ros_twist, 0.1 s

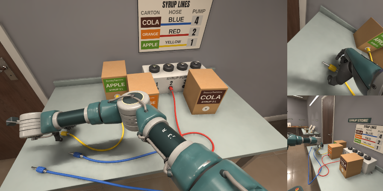R 614 146 877, 4 8 -100, 87 -49 0, 41, tips 16 7 122, 15 83 118, 7 44 75, -10 40 66, -22 39 60. Base. Head -24 40. Camera 132 -36 1411, 69 -31 -65, -41 -91 0

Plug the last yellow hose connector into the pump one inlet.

twist: {linear: {x: -0.013, y: 0.007, z: -0.007}, angular: {x: 0.00, y: 0.00, z: 0.00}}
gripper: {position: 0.029}
thumb: {thumb_x: 0.000, thumb_y: 0.000, thumb_z: 0.000}
index: {index_x: 0.000, index_y: -0.043, index_z: -0.001}
middle: {middle_x: 0.000, middle_y: 0.000, middle_z: 0.000}
ring: {ring_x: 0.000, ring_y: 0.000, ring_z: 0.000}
little: {little_x: 0.000, little_y: 0.000, little_z: 0.000}
cmd_vel: {linear: {x: 0.000, y: 0.000}, angular: {z: 0.00}}
head: {pan: 0.00, tilt: 0.00}
